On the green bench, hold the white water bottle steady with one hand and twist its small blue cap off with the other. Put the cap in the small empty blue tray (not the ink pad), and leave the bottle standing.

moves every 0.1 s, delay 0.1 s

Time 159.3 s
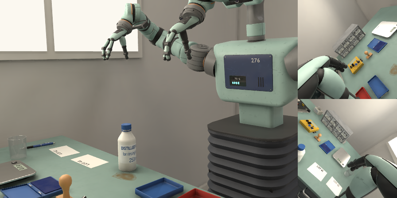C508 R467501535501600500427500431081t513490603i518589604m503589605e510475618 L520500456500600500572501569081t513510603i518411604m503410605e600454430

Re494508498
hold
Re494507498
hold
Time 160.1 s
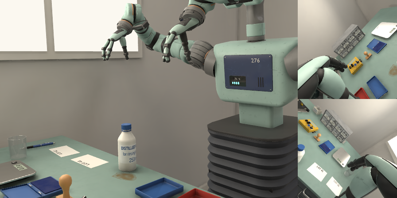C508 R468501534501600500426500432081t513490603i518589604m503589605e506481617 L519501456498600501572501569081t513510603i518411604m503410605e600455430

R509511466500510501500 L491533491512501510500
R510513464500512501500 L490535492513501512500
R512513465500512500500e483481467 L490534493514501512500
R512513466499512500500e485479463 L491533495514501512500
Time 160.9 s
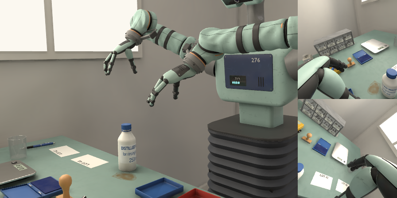C508 R475515503501600501407501464081t513490603i518589604m503589605e492466589 L508532452467586540575498566081t513510603i518411604m503410605e604488412

R507515474499513501500 L490529500514501512500
R507515476500514501500 L491528503513501512500
R508515477499514500500 L490527505513501513500
R507516478499514500500 L489526505514501513500
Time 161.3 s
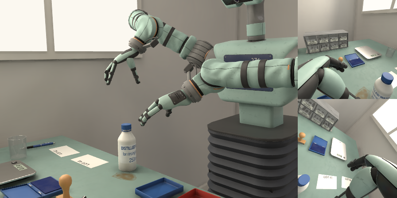C508 R478522491501600501401501485081t513490603i518589604m503589605e490462569 L503545452454568556576498565081t513510603i518411604m503410605e607509409

R506517480500514500500 L488526505514501512500
R505518483500513500500 L489525506513501512500
R504519486500513501500 L490524508513501513500e504552520
R504519489499514501500 L491522510514501513500e503552525
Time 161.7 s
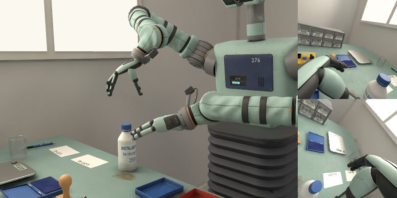C508 R479531482501600501400501506081t513490603i518589604m503589605e491461552 L497556455445546570578499563081t513510603i518411604m503410605e609530414

R503519491499514500500 L491520510514501512500e501546528
R502517493500513500500 L491519511513500511500
R502517496500512500500 L491518511512500511500
R501515497500510500500 L492515511510500509500
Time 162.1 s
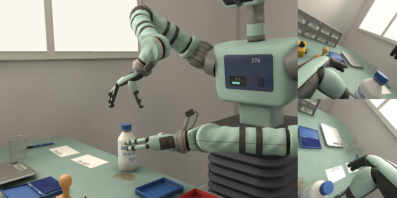C508 R480540478501600500404501527081t513490603i518589604m503589605e493463539 L493565460440520578579500561081t513510603i518411604m503410605e609550425

R500511499500508500500 L494512509508500507500
R501506500 L497507506505500504500
R501502500500501501500
R501499501
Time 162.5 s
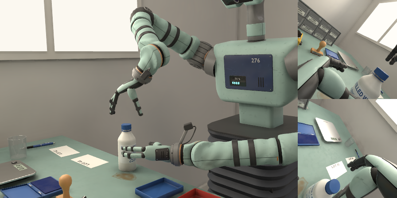C508 R480545477501600500407501536081t513490603i518589604m503589605e494465534 L490569463440507579580500561081t513510603i518411604m503410605e606554431

hold
hold
hold
L501498500500500501500
R501497501 L501496501
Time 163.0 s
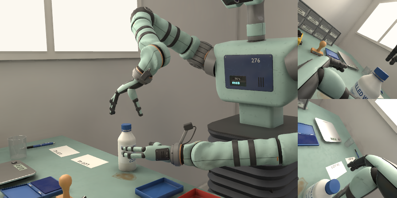C508 R480545477500600501407500537081t513490603i518589604m503589605e494465534 L490569463439507579579501561081t513510603i518411604m503410605e606555431

hold
hold
L500498502
L495499510
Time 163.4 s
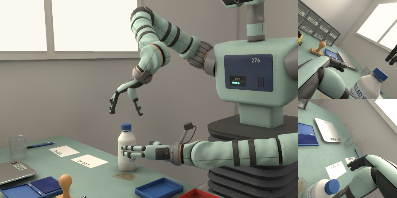C508 R480544478500600501407500536081t513490603i518589604m503589605e494465534 L490569463439507579579501561081t513510603i518411604m503410605e606555431

L488500519
R501498501 L484501523
L483502524
L484502523
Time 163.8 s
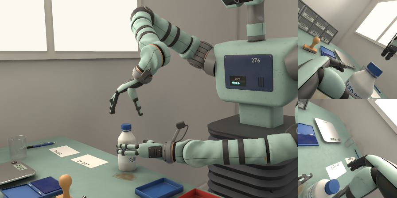C508 R480544477500600501407500536081t513490603i518589604m503589605e494465534 L484570471440506579580501561081t513510603i518411604m503410605e601557437

L486502521
L489501516
L492499511
L496498506
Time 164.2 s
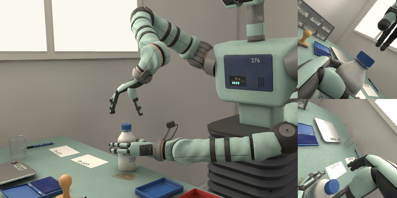C508 R480544478500600501407500536081t513490603i518589604m503589605e495465534 L478571479440507579580501561081t513510603i518411604m503410605e594558445

hold
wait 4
L502498500
hold
hold
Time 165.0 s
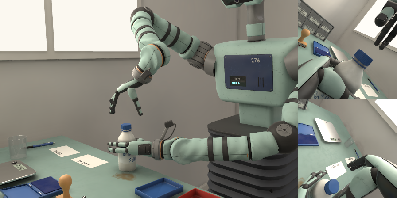C508 R480544478500600501407500536081t513490603i518589604m503589605e494465534 L477571480439507579579501561081t513510603i518411604m503410605e593558447

hold
Lt500495501i500505501m500505500
hold
Li500505501m500505500
Lt500494500i500505500m500505500
Li500505500m500505500
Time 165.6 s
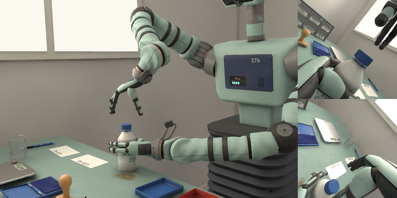C508 R480544478500600501407500536081t513490603i518589604m503589605e494465534 L477571480439507579579501561077t513506604i518416605m503415605e593558447

Lt500495500i500504500m500505500
Lt500495500i500504500m500505500
Lt500494500i500504500m500505500
Lt500494500i500504500m500505500
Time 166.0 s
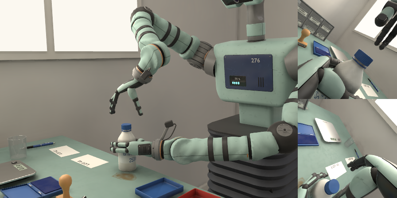C508 R480544478500600501407500536081t513490603i518589604m503589605e495465534 L477571480439507579579501561065t513499604i518422606m504421605e593558447

Lt500495500i500504500m500505500
Lt500495500i500504500m500505500
Lt500495500i500504500m500505500
Lt500495500i500504500m500505500
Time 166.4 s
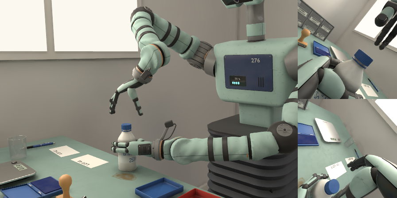C508 R480544478500600501407500536081t513490603i518589604m503589605e494465534 L477571480439507579579501561053t513493604i518427605m504428605e593558447

Lt500495500i500504500m500505500
Lt500501500i500505500m500505500
Li500505500m500505500
Li501500500m500505500
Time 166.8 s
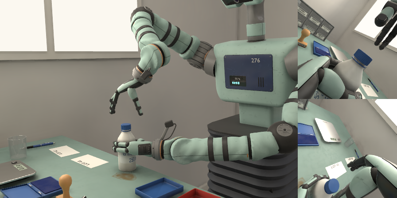C508 R480544478500600501407500536081t513490603i518589604m503589605e494465534 L477571480439507579579501561044t513489604i517431605m504433605e593558447

Li500498500m500505500
Lm500505500
Lt501478497i499515498m500506498
Lt504457486i499529492m500512495
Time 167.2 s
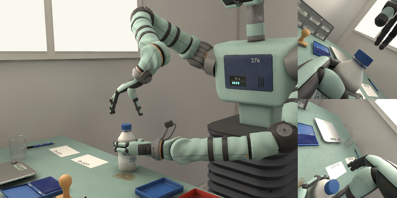C508 R480544478500600501407500536081t513490603i518589604m503589605e494465534 L477571480439507579579501561044t513492604i518432606m504438606e593558447

Lt506447472i499537485m500519492
L502499500t506452474m500519492
Lt506454476i499533487
Ri501500500 Li499532487
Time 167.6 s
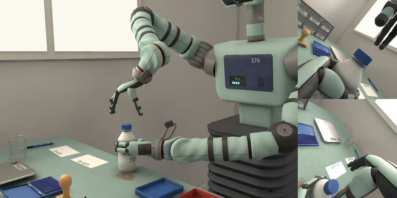C508 R480544478500600501407500536081t513490603i518589604m503589605e494465534 L477571480439506579579501561029t513482602i518439604m503442604e593558447

Rm501500500
Ri502500500m502500500
hold
hold
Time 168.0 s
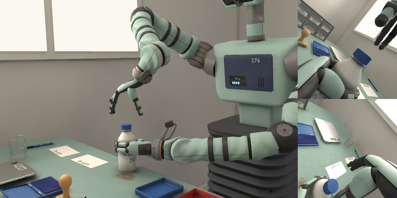C508 R480544478500600501407500536081t513490603i519589604m504589605e494465534 L477571480439506579579501561029t513482602i517438603m502442604e593558447

hold
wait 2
R501501499506500497500t500505501i500492501m500494500 L501500501
R501503498512500495500t500511501i500486501m500489500 L501501501
R500505498515500495500t500512501i500487500m500488500 L501502500
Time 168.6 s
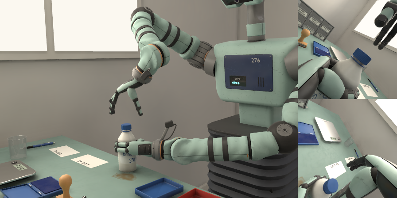C508 R480545478502600504407500537081t513491604i520587605m505588605e495465532 L477571480439506579579501561029t513482602i517438603m502442604e593557447

R499507498516500495500t500511500i500496500m500489500
R499509497516500494500t500504500i500497500m500495500 L501502500
R499512498515500494500m500499500 Lt504456477
R499515499515500494500t500512500i500491500m500495500
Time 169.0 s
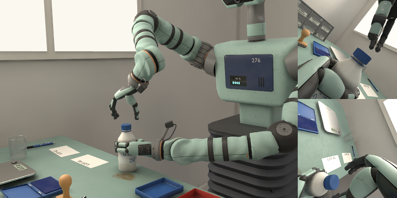C508 R480548477511595528407500537059t513504605i520575605m505575605e498471522 L477571480439506579579502561029t514481602i517438603m502442604e593557447

R500515498515500494500t500502500i500499500m500498500
R500513498513500496500t500513499i500494500m500493499
R500510499509500497500t500496500i500503500m500501500
R500505501505499498500
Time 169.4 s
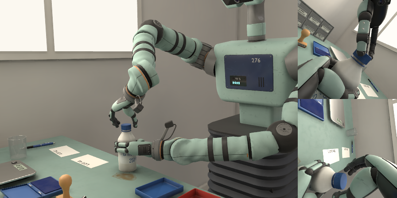C508 R480555477519585549407500537048t513510605i520570605m505571605e502480512 L477571480439506579579502561029t514482602i517438603m502442604e593557447

R500501501
hold
hold
Rt500502500i500498500m500497500
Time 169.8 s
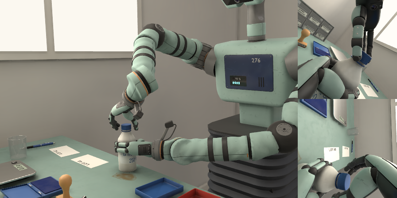C508 R480556477520583553407500536054t513506605i520572605m505573605e503483510 L477571480439506579579502561029t514482602i517438603m502442604e593557447

Rt500504500i500495500m500495500
Rm500495500
Rt500504500i500495500m500495500 Lt503456478m502517492
Rt500504500i500495500m500495500
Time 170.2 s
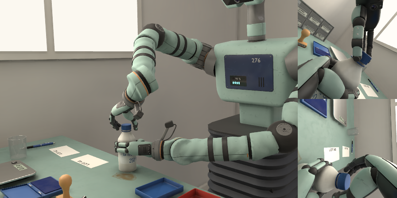C508 R480556477520583552407500536047t513509605i520569605m505569605e503483510 L477571480439506579579502561029t514482602i517438603m502442604e593557447

Ri500495500m500495500
Rt500504500i500495500m500495500 L501502501
Rt500504500i500495500m500495500
Rt500504500i500495500m500495500
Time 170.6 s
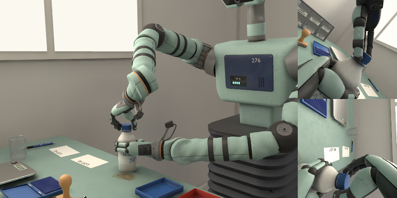C508 R480556477520583552407500536037t513513605i520563606m505563605e503483510 L477571480439507579579501561029t514482602i517439603m505442604e593557447

Rt500505500i500494500m500495500
Rt500505500i500494500m500495500
Rt500506500i500499500m500495500
Rt500511497i499494498m500495498
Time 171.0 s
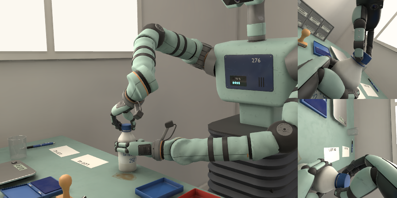C508 R480556477520583552407500536028t513517605i520558606m505557606e503483510 L477571480439507579579501561029t514482602i517439603m505442604e593557447

Rt503532488i498483494m499486493
Rt506547472i496473488m499477486
Rt506543477i497475490m499479489
hold
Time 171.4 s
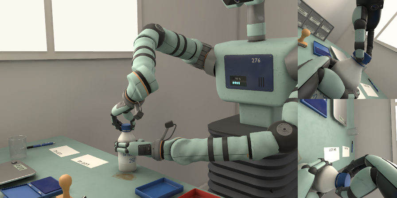C508 R480556477520583552407500536023t512520604i521557605m505555605e503483511 L477571480439507579579501561029t514482602i517439603m505442604e593557447

R499497500500499501500t508546471i496472487m499476487
R501497499500492501500t508548467i501470485m498476486
R501497498500485500500t508548467
R502498498500482500500i498469485
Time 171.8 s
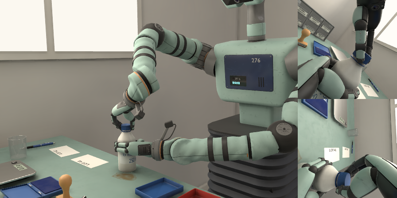C508 R480557477518583554405500532022t513522604i518558606m505554604e502482511 L477571480439507579579501561028t514481602i517438603m505442604e593557447

R502498498500480501500
R501497498500481501500t505545469
R501497498500482501500 Lt502457478i500531489m499516491
R500498497499484501500
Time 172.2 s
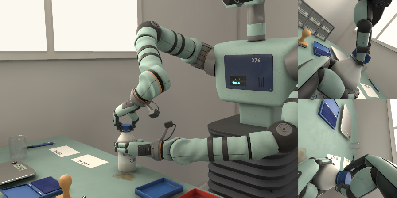C508 R481557477503582556400500505020t517523603i521559606m503553604e500480515 L477571479439507579579501561027t514481602i517439603m505443604e593557447

R500498498500486501500
R500498498500491501500 Lt502459479i499528490
Rt502544470i495468484m500482489 Lt505457477i500529489m500512495
hold
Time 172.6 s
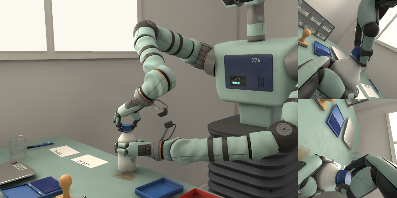C508 R481557477494583556401501487017t516524603i520557606m504549603e497479518 L477571479439506579579500561024t514479602i518441602m504444603e593557447

hold
R501497498500492501500t503545470m499484491e495504505
R502497499500485501500
R503496499499483500500t507544469i493465482m499483491
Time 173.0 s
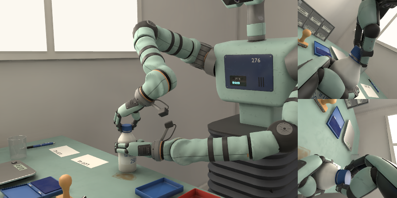C508 R480557477490582556402500483011t512527602i521556605m505546602e496480519 L477571479439506579579501561024t515479602i516442602m503444603e593557446

R503496498499485500500t511539473i493464481m500489496
R503496497500490500500t510536475m500487492
Ri493465480m499485490
Rt510536474i492465480
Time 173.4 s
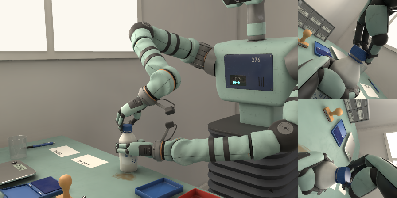C508 R480557477478582552407499463000t509534600i521554605m505540600e493480524 L478571478439506579579501561024t517480602i516442601m503445603e593556446

Rt511537474i493465480
Rt508530483i494472487m499489493
Rt502511496i498490497m500496498
Rt499500500i499500500m500501500
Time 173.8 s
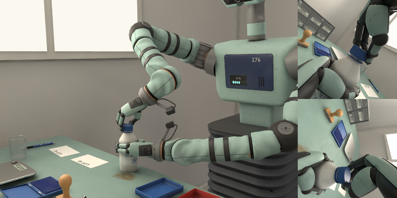C508 R480557477478582552407499462000t509534601i521553606m505539600e493480524 L478571478439506579579501561024t517480602i516442601m503445603e593556446

Rt500500499i499501499m500502500
Rt501499499i500501499m499502500
Rt502499499i500501499m500503499
Rt503495500i500503499m500510501
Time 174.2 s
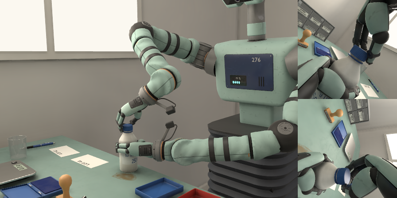C508 R480557477478582552407499462006t507531601i521557606m505541601e493480524 L478571479439506579579501561024t517480602i516442601m503445603e593557446

Rt505486503i500509499m500521503
Rt506476503i499515499m500531503
Rt506472502i499519499m501534501
Rt503483501i499509500m501520500
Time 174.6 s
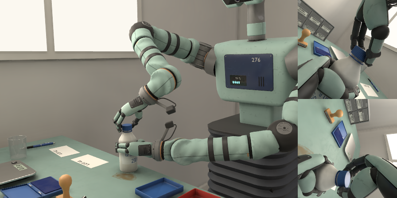C508 R481556476478583552407500462034t511517603i520567605m505562604e493480524 L477571480440507579580501561023t516480602i516442601m503445603e593557447

Rt500496500i500500501m501503500
Rt499504500i500496501m500494501
Rt499504500m500493501
L501501500
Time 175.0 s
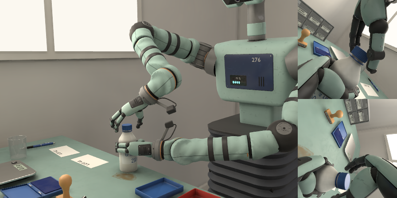C508 R481556476478583552407500462062t514502604i520575605m506578604e493480523 L477571480439507579579502561023t515480602i516442601m503445603e593557447

hold
hold
R500499499t500503500i500499500m500497500
R499499498t500505500i500496500m500495500 Lt505457477i501528491
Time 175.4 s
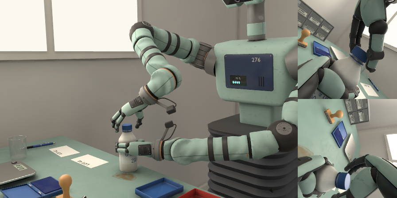C508 R481556476478583552407500462056t513505604i520573606m505573605e493480523 L477571480439507579579502561023t515480602i516442601m503445603e593557447

R499499499t500505500m500495500
Rt500505500i500496500m500495500
Rt500505500i500496500m500495500
Ri500496500m500495500
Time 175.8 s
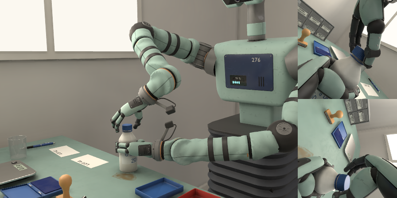C508 R480556475478583552407500462046t513510604i520569606m505568605e493480523 L477572480439507579579501561024t516480602i518442602m503445603e593557447

Rt499504500i500495500m500495500
Rt499504500i500495500m500495500
Rt500504500i500494500m500495500
Rt500504500i500494500m500495500
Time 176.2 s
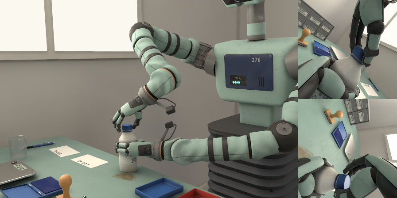C508 R480556475478583552407500462035t513515604i520564606m505561605e493480523 L477572480439507579579501561024t516480602i518442602m503445603e593557447

Rt500499500i500494500m500495500 Lt505457477i499529489
Ri500494500m500495500
Ri500494500m500495500
Rt500502500i500498500m500499500
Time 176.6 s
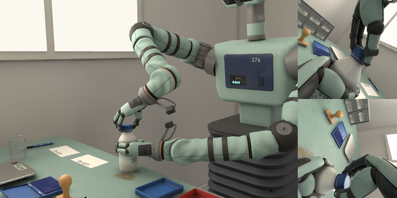C508 R480556475478583552407500462029t512515605i520557606m505556605e493480523 L477572480439507579579501561024t516480602i518442602m503445603e593557447

Rt502524494i499489496m499491496
R502499500t505543482i497479491m499482490
R503498500t508551468i496472485m499475484
Rt507549469i496471485
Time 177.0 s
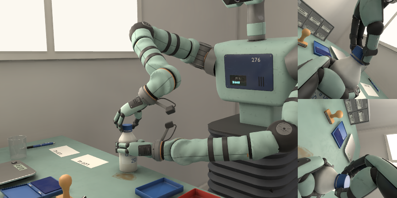C508 R480556475478583552407500462024t513518604i520555606m505554605e493480523 L477572480439507579579501561024t517480602i518442602m503445603e593557447

Rt508550468i496469484m498473484
hold
hold
hold
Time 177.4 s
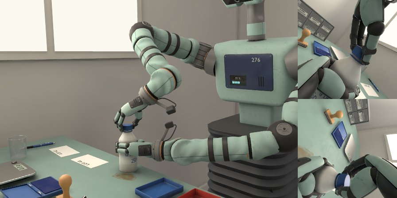C508 R481556475478583552407500462023t513519604i520556606m505554605e494480523 L477572480439507579579501561024t517480602i518442602m503445603e593557447

hold
R503499499500492500500
R505499499500484500500
R505499500500481500500
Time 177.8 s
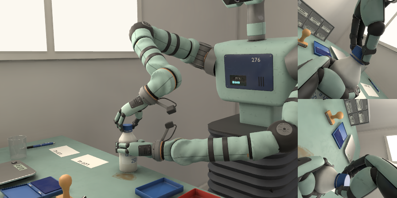C508 R481556475476583551409499458023t514519604i520556606m505553605e493480524 L477572480439507579579502561024t517480602i518442602m503445603e593557447

R504500500500481500500
R504500500500481500500
R504500500500482500500t502548468i495467483m499473482
R503501500500484500500
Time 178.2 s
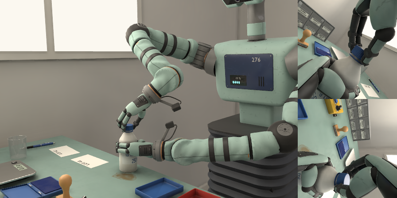C508 R481556475464582544422499437022t518520604i520557606m504553606e489481531 L478572479438507579579502562023t517480602i518442602m503445603e594558447

R502501499500486500500
R502500499500491500500t500547470
hold
R503499498 Lt505457476
